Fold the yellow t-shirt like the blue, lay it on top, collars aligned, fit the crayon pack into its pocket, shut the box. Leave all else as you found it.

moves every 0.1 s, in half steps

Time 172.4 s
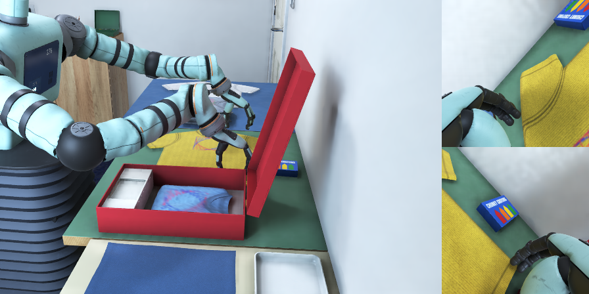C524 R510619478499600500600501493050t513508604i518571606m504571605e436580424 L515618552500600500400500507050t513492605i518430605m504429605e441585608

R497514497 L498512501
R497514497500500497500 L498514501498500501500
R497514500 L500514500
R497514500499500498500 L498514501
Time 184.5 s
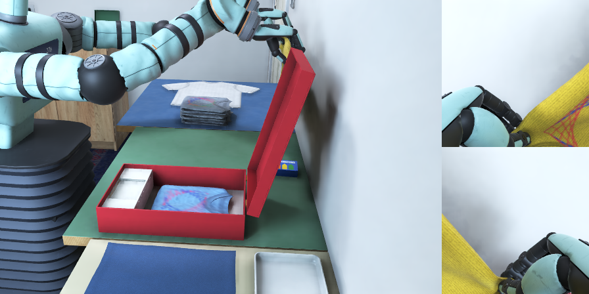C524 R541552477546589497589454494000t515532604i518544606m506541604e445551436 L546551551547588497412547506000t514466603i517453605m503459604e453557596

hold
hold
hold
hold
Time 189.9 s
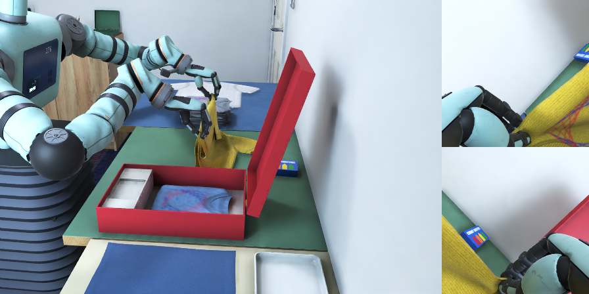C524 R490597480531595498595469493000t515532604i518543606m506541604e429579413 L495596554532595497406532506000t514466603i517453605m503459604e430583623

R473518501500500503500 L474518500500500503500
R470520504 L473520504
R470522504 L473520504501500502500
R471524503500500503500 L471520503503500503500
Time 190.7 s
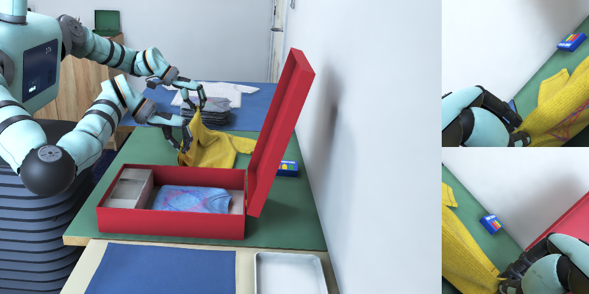C524 R478608481529596498596471494000t515532604i518543606m506541604e424587412 L483606555529596497405529506000t514466603i517453605m503459604e423589626

R471524503e492510496 L473524501503500503500
R473524501500500503500 L474524503501500504500
R474524500 L473524501
R474522503500500503500 L473524501500500503500
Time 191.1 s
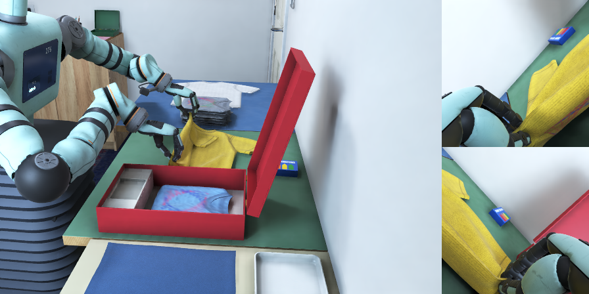C524 R471615482526596498596474494000t515532604i518543606m506541604e421591412 L476613556527596498404527506000t514466603i517453605m503459604e418593628

R473522504500500503500 L473522501e488508504
R473524504500500503500 L473522501500500503500e487506506
R474522503 L471522503e482508507
R470520501501500502500 L470520504e481510505
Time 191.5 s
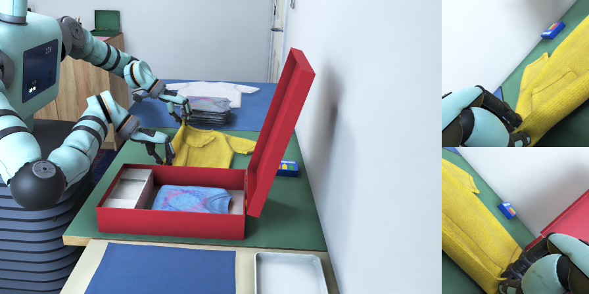C524 R466620482525597498597475494000t515532604i518543606m506541604e419594412 L471618556525597498404526506000t514466603i517453605m503459604e415594629

R468518502 L468518502e483512504
R473514501 L474512500e487510500
R480508501 L482508499e492506499
R490504500 Le496502498
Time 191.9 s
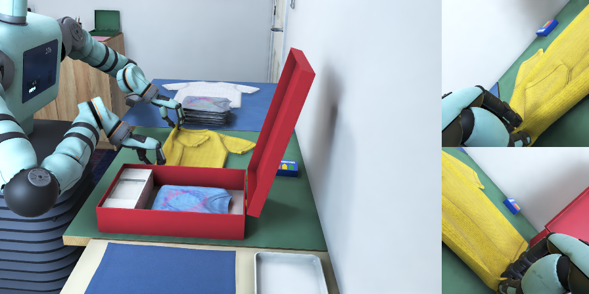C524 R461623483524597499597476494000t515532604i518543606m506541604e416597411 L466622556525597498403525506000t514466603i517453605m503459604e412596630

R496500501
L497498500
hold
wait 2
R497496500t502527487i498482491m498494496 Lt502477489i499518492m501505497
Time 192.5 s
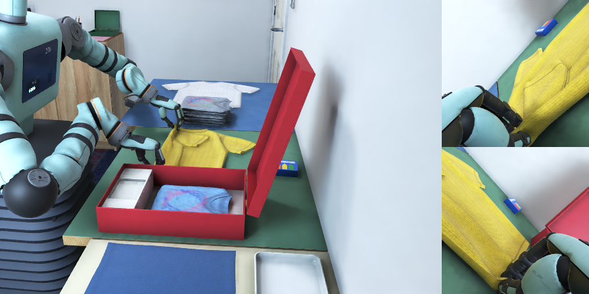C524 R460624483524597499597476494000t515532604i518543606m506541604e415597411 L466622556525597498403525506000t514466603i517453605m503459604e411596630

R496496498t500512495i499494497m498502499 L496496501t500491496i500507497m501496500
R493494498t498495499i500509499m498512500 L494496502t499507500i500494499m500488501
Rt498488500i500514500m499513501 L494498502t498513501i500489500m500485501
R494494499499500498500t498486501i500514499m499515501 L494498499t498515502i500488500m500486501
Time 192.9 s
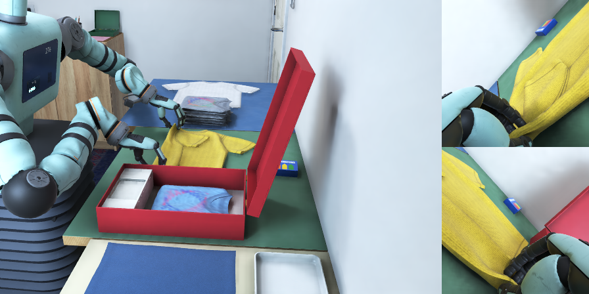C524 R460623482525597498597475494019t513524604i518556606m504554605e415598411 L465622557525597498403525506019t513476604i518444605m503444605e411596630

Rt499490501i500509500m499509501 L494496499500498500500t499510502i500493501m500493501
Rt500497501i500502500m499504501 Lt500503500i500498500
hold
Rt500501500m500499500 Lt500499500i500501500m500501500
hold
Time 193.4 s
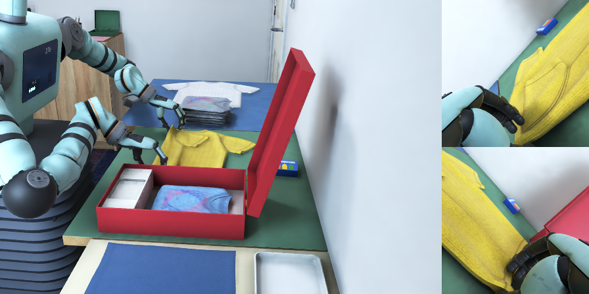C524 R459623482525597498597475494025t513521605i518558606m503558605e415598411 L465622557525597498403525505024t513479604i518442605m503442605e411596630

R497494500
R497484500501500502500 L499486498501502502500
R500472500501500504500 L502472499501502504500
R501460502501500507500e518486506 L502460496501500507500
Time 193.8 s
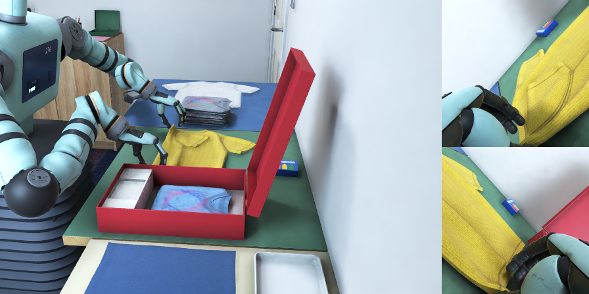C524 R460619482522597499597478494024t513521605i518558606m503558605e416598412 L465618556523597498403523506024t512479605i518442605m503442605e412595630

R504450502502500509500e525482508 L505452493500500510500
R514448502503500510500 L514452492500500510500
R525452503502500512500 L524454488502500512500
R534454504502500512500 L533454484502500512500
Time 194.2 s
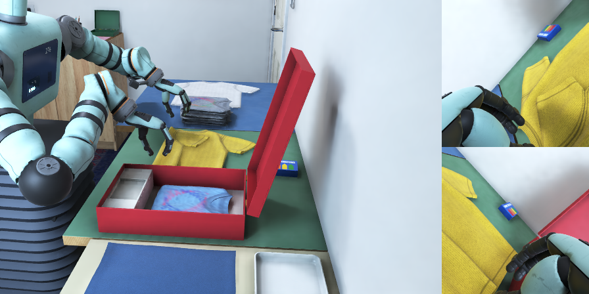C524 R464609483514599500599486493024t513521605i518558606m503558605e422593414 L469608554514599499401514506024t512479605i518442605m503442605e421591626

R541458503500500510500 L538456480500500510500
R535466502501500507500 L533464484501500507500
R524476501502500506500 L524476488499500506500
R511486501500500503500 L511488494500500503500
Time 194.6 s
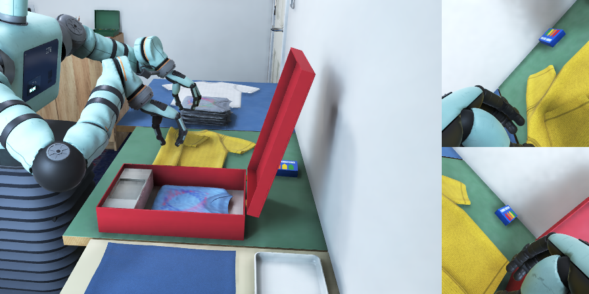C524 R471603484508600501599492493024t513521605i518558606m503558605e428587417 L476602551509600499401509506024t512479605i518442605m503442605e430587621

L502494499
hold
R497496500
R499496498t500498500i500502500m500502500 L500498497t500502500i500498500m500498500
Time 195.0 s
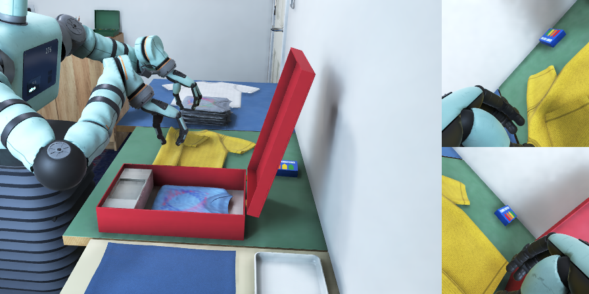C524 R471603484508600500599492493024t513521605i518558606m503558605e428586417 L476602551509600499401509506024t512479605i518442605m503442605e430586621

R507498497 L511498494
R515498493501500502500 L524498488501500502500
R522500492 L541498480501500504500
R528502490500500503500 L554500475
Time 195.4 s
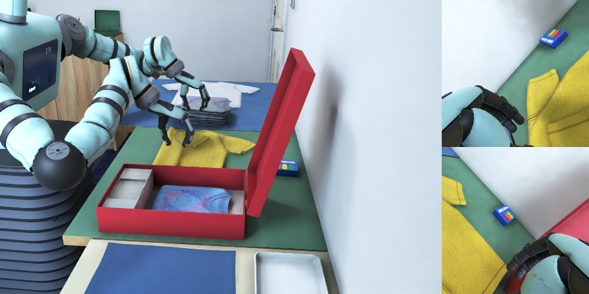C524 R475603483507600500600493493028t512519605i518560606m503560605e428586417 L484603548506600499400506506027t512481605i518441605m503441605e433586617

R531502491500500503500 L557500475500500503500
R532502492500500503500 L557500478500500503500
R531504493500500503500 L555500479500500503500
R531504493 L552502479500500503500
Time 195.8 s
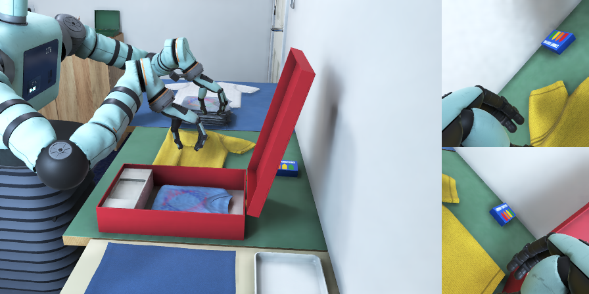C524 R483605481504600500600496493028t512519605i518560606m503560605e429586418 L497604543503600499400503506028t512481605i518441605m503441605e439586609

R531506491501500502500 L549502478500500503500
R531508491500500503500 L548504480501500502500
R531508491500500503500 L547506482501502502500
R531510493501500502500 L547508485
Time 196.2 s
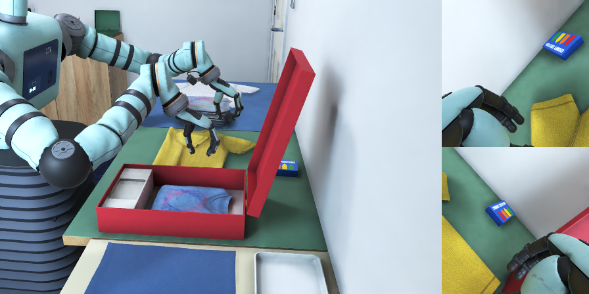C524 R490607479501600500600499493028t512519605i518560606m503560605e430586419 L508606539500600500400500507028t512481605i518441605m503441605e444585601

R532516495 L549512484498500501500
R533522494 L554520485
R532532492 L553530486
R531538493 L546538487
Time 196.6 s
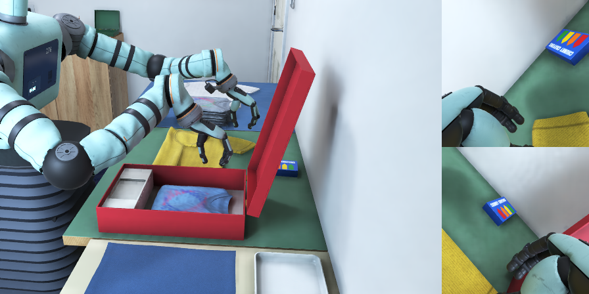C524 R498614478501600500600499493028t512519605i518560606m503560605e430588421 L520612536498600500400498507028t512481605i518441605m503441605e447584593

R520542497 L530544489
R509544498 L515548493
R502538499 L503542497
R499528498 L497530500
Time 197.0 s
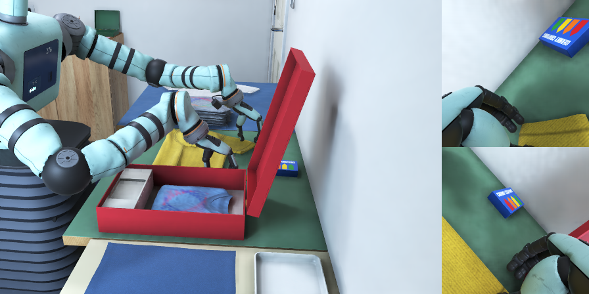C524 R501624477501600501600499494028t512519605i518560606m503560605e428592423 L523623535499600500400499507028t512481605i518441605m503441605e447587588

R497514500 L498514501
L498502501
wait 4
R498496501
hold
R497496503
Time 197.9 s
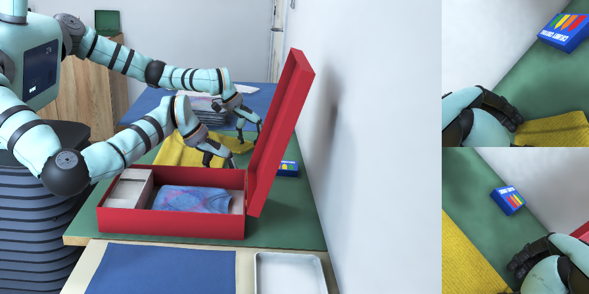C524 R501625477501600501600499493028t512519605i518560606m503560605e428593423 L524623535499600500400499507028t512481605i518441605m503441605e446588588

hold
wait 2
R497498500 L497498500
R497502500 L496502501
R497506500 L494506502
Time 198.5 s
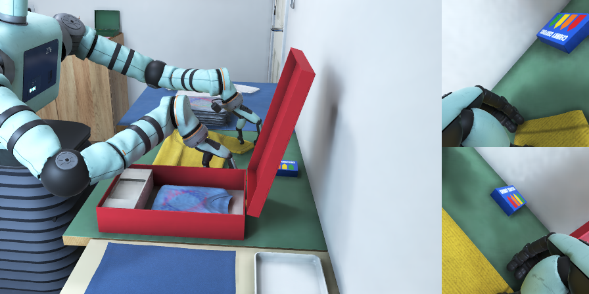C524 R501625477501600501600499493028t512519605i518560606m503560605e428593423 L523624535499600500400499507028t512481605i518441605m503441605e446588588

R496506501 L491506502
R496506501 L493504501
R497504500
Rt501497501 L498504501
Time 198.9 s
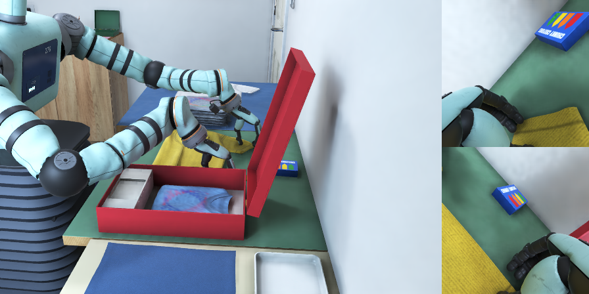C524 R500626477501600501600499494026t512521604i518560606m503560605e427593423 L522624535500600500400500507027t512480604i518440605m503441605e446589589

R500502500 Lt500502500
Rt501496501 Lm501500500
Lt501502500i500502500
hold
Rt501496501
Rt501495501 Li499502500
Lt500502500
hold
R496502501t501504500i500494500m500495500 Lt500496500i500506500m499505500
R493502501t500504500 L494502502
